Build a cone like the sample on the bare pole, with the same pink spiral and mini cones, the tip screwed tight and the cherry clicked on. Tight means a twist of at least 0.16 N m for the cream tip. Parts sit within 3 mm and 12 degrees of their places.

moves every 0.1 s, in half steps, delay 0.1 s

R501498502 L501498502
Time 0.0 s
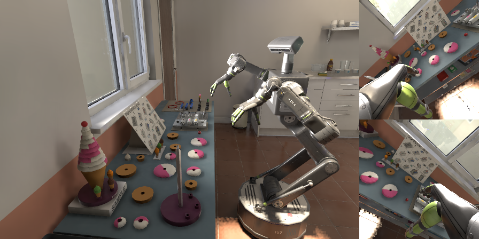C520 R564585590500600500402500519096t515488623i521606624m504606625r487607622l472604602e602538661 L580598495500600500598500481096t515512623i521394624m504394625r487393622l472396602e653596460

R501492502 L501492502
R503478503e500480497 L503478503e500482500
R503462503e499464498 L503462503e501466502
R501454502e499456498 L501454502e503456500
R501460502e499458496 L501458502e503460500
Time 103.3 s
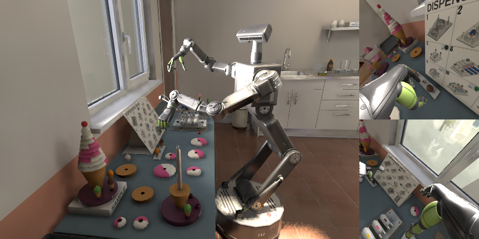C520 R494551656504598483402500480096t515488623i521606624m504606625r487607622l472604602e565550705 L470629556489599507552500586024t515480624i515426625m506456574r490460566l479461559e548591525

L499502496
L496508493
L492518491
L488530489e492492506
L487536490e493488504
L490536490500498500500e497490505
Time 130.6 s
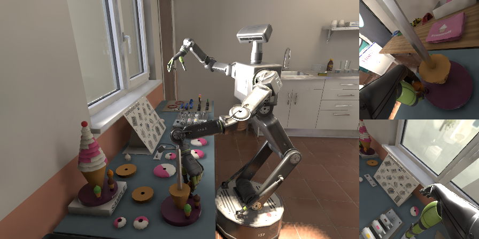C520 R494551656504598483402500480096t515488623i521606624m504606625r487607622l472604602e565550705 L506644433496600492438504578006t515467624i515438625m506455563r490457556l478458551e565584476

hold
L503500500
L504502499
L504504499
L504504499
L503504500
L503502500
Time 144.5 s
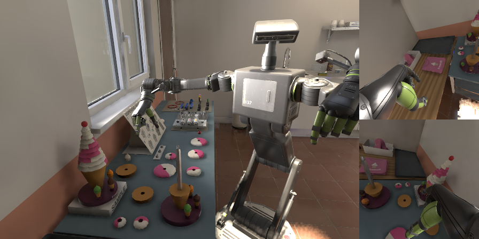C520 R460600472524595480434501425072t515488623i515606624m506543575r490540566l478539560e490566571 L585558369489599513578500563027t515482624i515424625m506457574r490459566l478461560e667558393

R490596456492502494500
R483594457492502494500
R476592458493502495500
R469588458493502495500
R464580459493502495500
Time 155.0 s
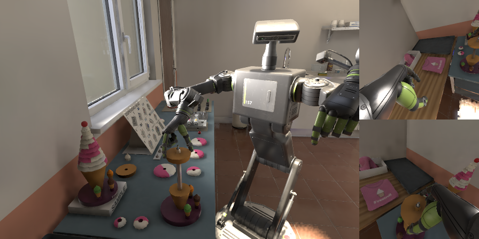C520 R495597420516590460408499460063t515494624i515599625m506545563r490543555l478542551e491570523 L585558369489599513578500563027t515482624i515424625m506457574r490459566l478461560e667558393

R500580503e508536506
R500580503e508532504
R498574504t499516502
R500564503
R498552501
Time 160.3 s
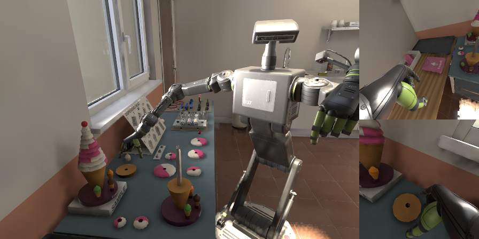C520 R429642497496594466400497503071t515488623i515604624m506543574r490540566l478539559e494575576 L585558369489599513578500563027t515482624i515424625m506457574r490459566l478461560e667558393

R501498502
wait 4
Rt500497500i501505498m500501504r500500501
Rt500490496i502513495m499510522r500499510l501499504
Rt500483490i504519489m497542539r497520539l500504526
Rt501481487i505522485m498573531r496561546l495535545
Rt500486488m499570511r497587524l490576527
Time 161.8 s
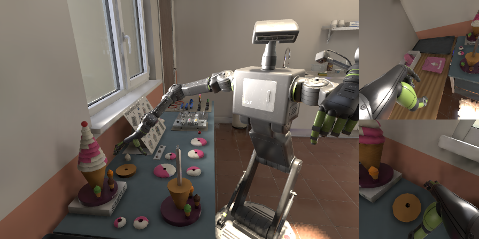C520 R429642497495594466400496503096t516464606i521630607m504629609r488628606l469623585e494575576 L585558369489599513578500563027t515482624i515424625m506457574r490459566l478461560e667558393

R495506491t500511509r500489509l502492508
R489514480t500511508i500489508m500492506r500495504l501493507
R484522474t500507504i500495504m500495504r500496503
R483528473i500496502m500496502r500497502
R484532474500502500500t500497499
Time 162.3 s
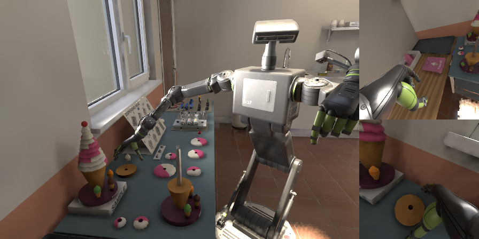C520 R427645493496594466400497503096t515478618i521615619m504617620r488618616l472613596e493578571 L585558369489599513578500563027t515482624i515424625m506457574r490459566l478461560e667558393

R490530485t500494496m500499500
R496528493t499500500
R500524500t500504501m500499500
R501522502t500501500m500501500e500504490
R501516502t500502501i500502499m500500501
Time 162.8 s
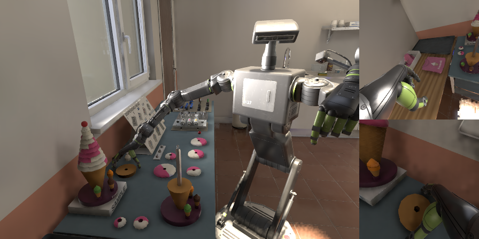C520 R424654489496594466400497504096t515478618i521613619m504614621r488615617l472612597e493583564 L585558369489599513578500563027t515482624i515424625m506457574r490459566l478461560e667558393

R501512502t500505502i500499501m500498501
Rt500502501i500502499m500499500
R501500502t500503501i500498501m500499500
Rt500498499i500500501m500501499
Ri500500501
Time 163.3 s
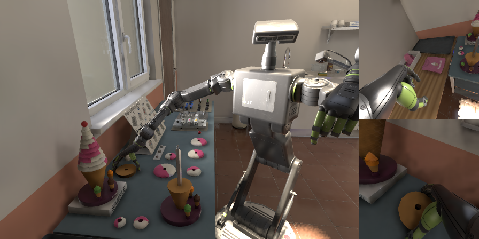C520 R424657490496594466400497504096t515481619i521614619m504613621r488615617l472612597e492583563 L585558369489599513578500563027t515482624i515424625m506457574r490459566l478461560e667558393

Rt500502502i500496502m500496503r500495503l500496502
Ri500492504m500496503r500494503l500496503
Rt500505503m500496503r500494503l500496503
Rt500505503i500495503m500495502r500495502l500495503
Rt500505502i500499500m500494501r500496501l500494504
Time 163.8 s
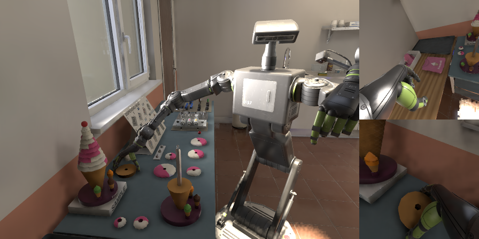C520 R424657490496594466400497504096t515484621i521608623m504609624r488609620l472607600e492583563 L585558369489599513578500563027t515482624i515424625m506457574r490459566l478461560e667558393

Rm500495501r500496501
Rt501502501m500495501r500494500l500499501
Rm500494500r500494500l500498501
Rr500495500l500497502
Rt500507502i500497501m500501500l500497502
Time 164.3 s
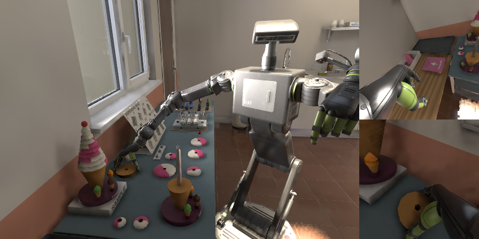C520 R424657490495594466400496504096t515483621i521606624m504601625r488600621l472602604e492583563 L585558369489599513578500563027t515482624i515424625m506457574r490459566l478461560e667558393

Rt499514504i500495502m500500501
Rt499520505i500492503m500498501
Rt500519505i499491503m500495501
Ri499490503m500495500
Rt501517504
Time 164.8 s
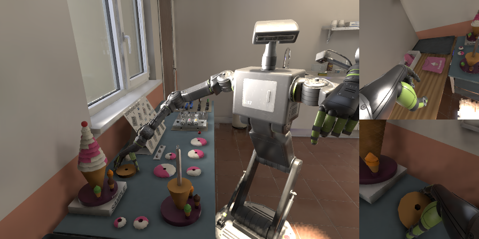C520 R424657489495594466400497504096t514487623i522606624m504603626r488599621l472599605e492583563 L585558369489599513578500563027t515482624i515424625m506457574r490459566l478461560e667558393

hold
hold
R501490502
R503478500
R506458492
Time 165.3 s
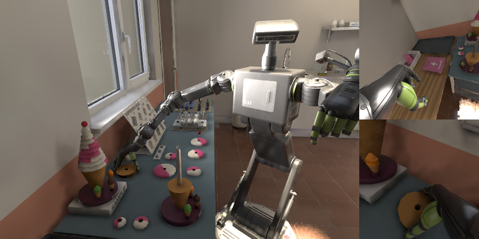C520 R425656490496594466400497504096t515487623i521606624m504603625r488599621l472599605e492583563 L585558369489599513578500563027t515482624i515424625m506457574r490459566l478461560e667558393

R514440486498498501500
R527424473498490501500
R538416461500484500500
R546416449500480500500
R551420445500478500500
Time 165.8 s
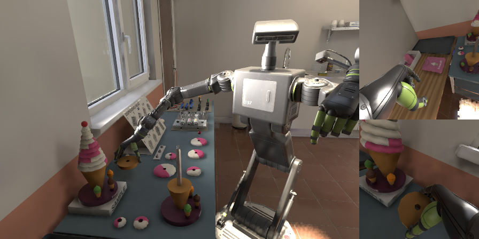C520 R431638482498594465400496496096t515487623i521606624m504603625r488599621l472599605e491577566 L585558369489599513578500563027t515482624i515424625m506457574r490459566l478461560e667558393

R554424443500476500500e490474488
R556426439500476500500e489474480
R557428438500478500500
R559430439500478500500
R560432438500476500500
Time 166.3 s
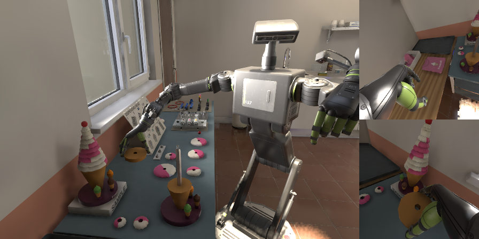C520 R446618465505594466403496475096t515487623i521606624m504603625r488599621l472599605e489571563 L585558369489599513578500563027t515482624i515424625m506457574r490459566l478461560e667558393

R559432436500476500500
R559432436500476500500
R559432436500478500500e492476452
R557432438499478498500t499516504i499489503m501495501e493472444
R557432440500478500500e496474444
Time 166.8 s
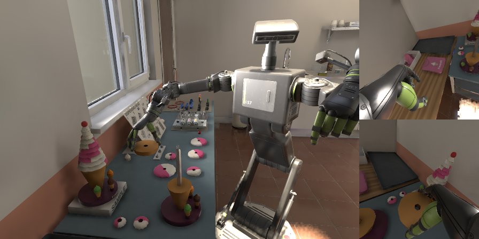C520 R464599445513594468412496452096t515487623i521606624m504603625r488599621l472599605e486565548 L585558369489599513578500563027t515482624i515424625m506457574r490459566l478461560e667558393

R556430442500478500500e499474442
R552432444500478500500e502474442
R544440453500484500500t501516504e504476451
R536452465497490500500e504482458
R522466479e503484472
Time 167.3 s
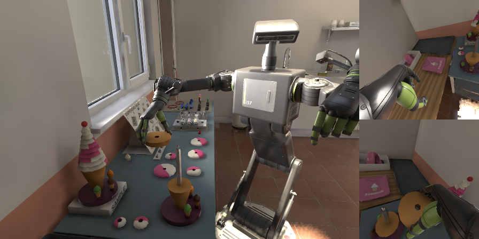C520 R476583431518594471421497439096t514487623i521606624m504603626r488599621l472599605e486559536 L585558369489599513578500563027t515482624i515424625m506457574r490459566l478461560e667558393

R511480491e503492482
R506490498500500500500e501496489 Le497498500
hold
R501502504
hold
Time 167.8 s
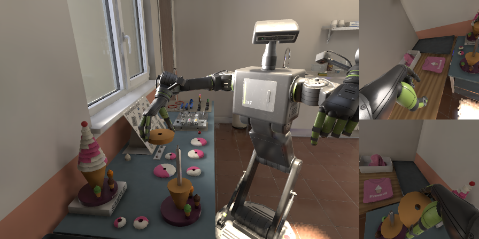C520 R479580429519594471422496438096t514487623i521606624m504603626r488599621l472599605e487556532 L585559369489599513578500563027t515482624i515424625m506457574r490459566l478461560e667558393

R500496503
Rt502515503i498489503
hold
hold
hold
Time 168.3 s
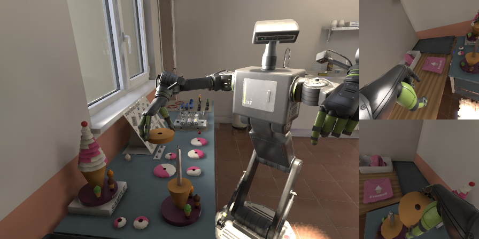C520 R479580428519594471421496438096t515487623i521606624m504603626r488599621l472599605e487556532 L585558369489599513578500563027t515482624i515424625m506457574r490459566l478461560e667558393

hold
hold
Rt499515503m501494500
R499498506
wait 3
R506498501
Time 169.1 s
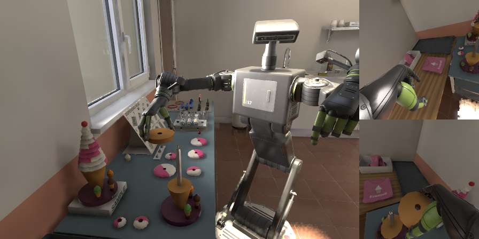C520 R478580429519594471421496438096t515488623i521606624m504602625r488599621l472599605e487556533 L585558369489599513578500563027t515482624i515424625m506457574r490459566l478461560e667558393

R513498497
R525498490
R539498484501498502500
R549498478
R551500477501498502500
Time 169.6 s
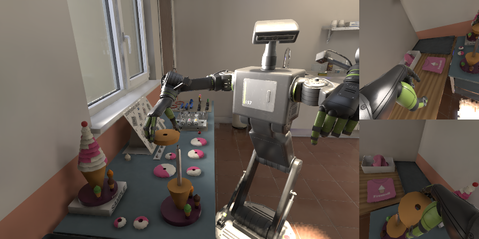C520 R485580425518594471422496438096t515488623i521606624m504603625r488599621l472599605e487556530 L585558369489599513578500563027t515482624i515424625m506457574r490459566l478461560e667558393

R545500479
R533502486501498502500
R519508495
R510512500
R504516502
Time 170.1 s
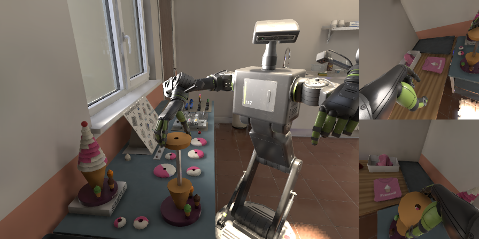C520 R494582421517595473423496437096t515488623i521606624m504603625r488599621l472599605e489557523 L585558369489599513578500563027t515482624i515424625m506457574r490459566l478461560e667558393

R503518503t499514504i500489504
R500520503
R498520504
R498522504
R498528504t501517505i498491503m500496501e500508503
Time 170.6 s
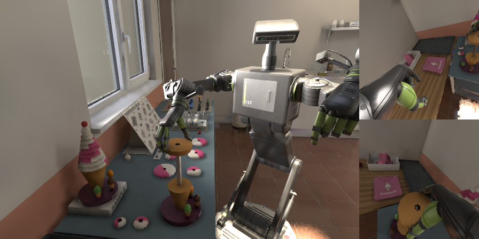C520 R494589420518595472423496437096t514485622i522605624m505602625r488599621l472599605e489561523 L585558369489599513578500563027t515482624i515424625m506457574r490459566l478461560e667558393

R499542506
R499552506
R498568504
R497578503
R497582503500502500500t499515503i499489503
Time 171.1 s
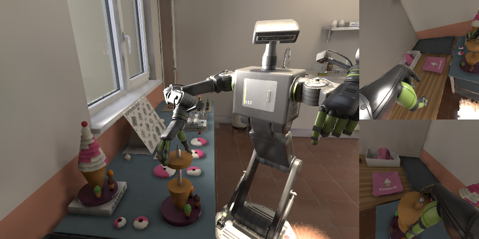C520 R495603420518595473423496436096t516486622i521606624m504603626r488599621l472599605e489566525 L585558369489599513578500563027t515482624i515424625m506457574r490459566l478461560e667558393

R497578503e507534502
R498568504
R498556504
R498542504
R498530504
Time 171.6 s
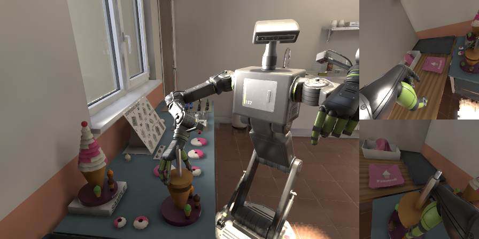C520 R495623420518595473423496437096t516487622i521605624m504602626r488599621l472599605e492577526 L585558369489599513578500563027t515482624i515424625m506457574r490459566l478461560e667558393

R497516503
R497510503t498515504m501495500
hold
R498500504
hold
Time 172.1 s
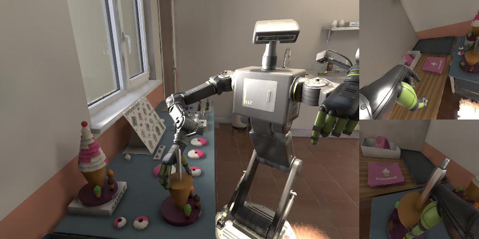C520 R495626420518595473423496437096t516485622i522605624m505602626r488599621l472599605e492578525 L585558369489599513578500563027t515482624i515424625m506457574r490459566l478461560e667558393

hold
R498498504t499508502i499495501m500498500
R498496504t500501500i500501500m500501500
Rt500498499i500502499m500502500r500502500l500502499
Rt500496498i500504498m500504500r500505500l500503498
Rt499493496i500509495m500510496r500513497l500509494
Rt499496497i500505497r500513496l500509494
